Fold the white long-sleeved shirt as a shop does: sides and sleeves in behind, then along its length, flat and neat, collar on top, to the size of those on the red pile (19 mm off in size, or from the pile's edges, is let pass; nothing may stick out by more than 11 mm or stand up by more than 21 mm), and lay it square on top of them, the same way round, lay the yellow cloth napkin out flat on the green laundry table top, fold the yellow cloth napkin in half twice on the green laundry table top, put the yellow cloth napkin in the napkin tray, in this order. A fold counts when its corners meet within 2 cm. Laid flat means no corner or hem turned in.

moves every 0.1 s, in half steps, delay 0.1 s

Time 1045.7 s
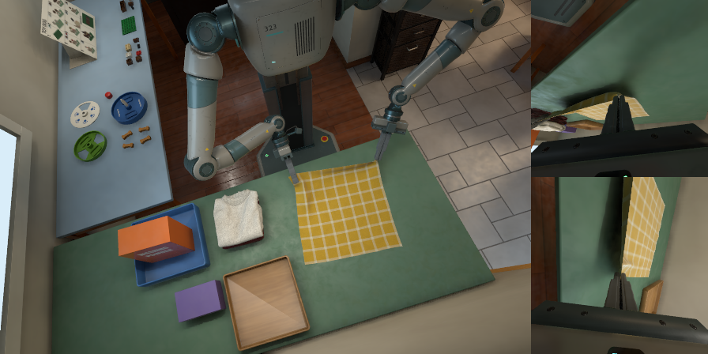C566 R483798363526567430516426435002e400731361 L570798384474572435596516478002e642697465

hold
L498498502
hold
R498498502 L498500502498502498500
R498500504 L498500504498506494500
R498504508 L496502506494514490500
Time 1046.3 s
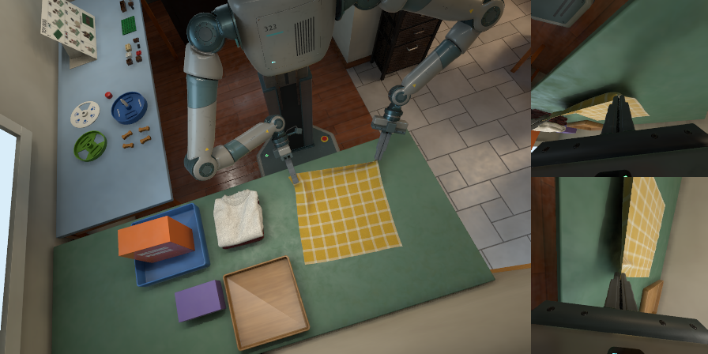C566 R483798363526567430516426435002e400731361 L570798384474572435596515478002e642697465

R496508510498500500500 L496504508491522484500
R494510512 L496508508489528478500
R493510514498502500500e495516520 L496510510487532473500
R495510514498502500500 L496510510487534473500
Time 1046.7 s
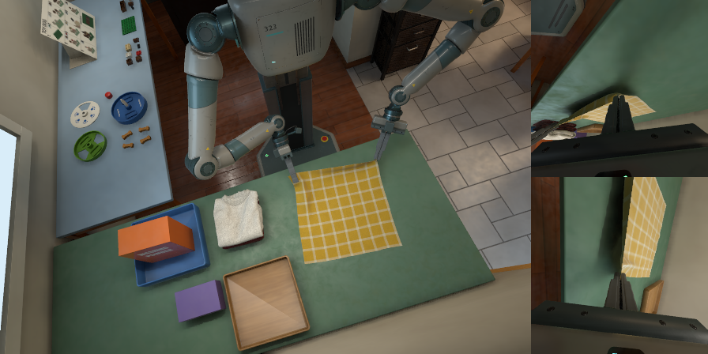C566 R483799364526566430516425435002e400733362 L569800385473571435593503464002e642698465

R495512514e491522530 L496510512487534473500
R496510512496502500500 L496510510485534473500
R494510512 L498510510485534471500
R494508510 L496510510487534471500
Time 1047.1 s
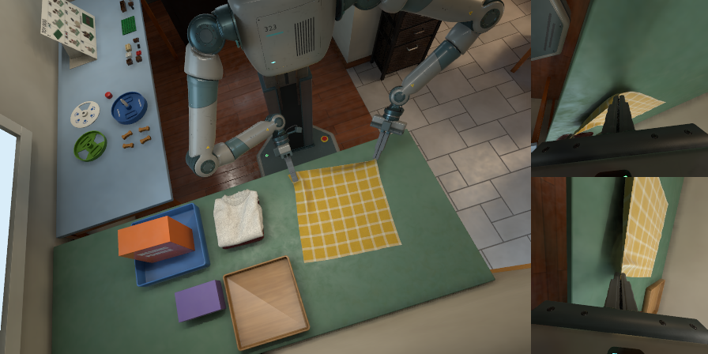C566 R482801366524566429515425436002e399736367 L569802387471570435583485446002e642698464

R494510512498500500500 L496510510487534473500
R494512512 L496510510487534473500
R494510512496502502500 L494508510487534473500
R496508512 L494508510485534473500
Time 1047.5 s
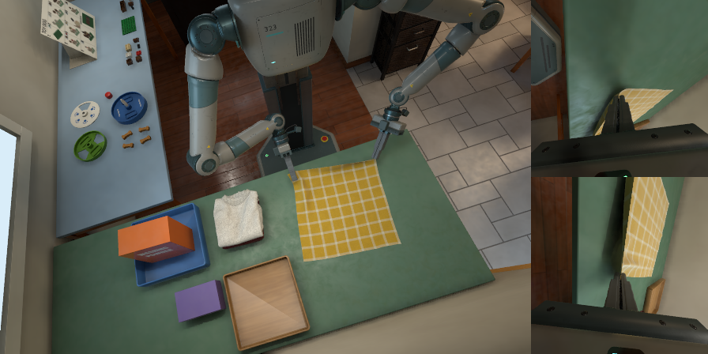C566 R481803368524565428515424437002e399738369 L568804389469570436567468433002e642698463

R496508512e497514524 L496506508483532473500
R496508512498502500500e489514530 L498506508483532471500
R494508510498502500500e485516531 L496506508483530471500
R494508508496502500500 L496506506483530471500
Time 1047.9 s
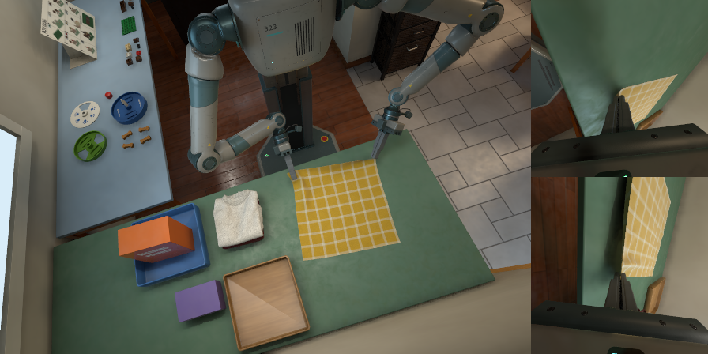C566 R481805370522564426515423438002e398740372 L568805390467569435545451425002e642699463

R494508508 L496506508483532473500
R496508510498502502500 L498506508481532473500
R496508512498502502500 L498506508481532473500
R496506512498502502500 L496506508481530471500
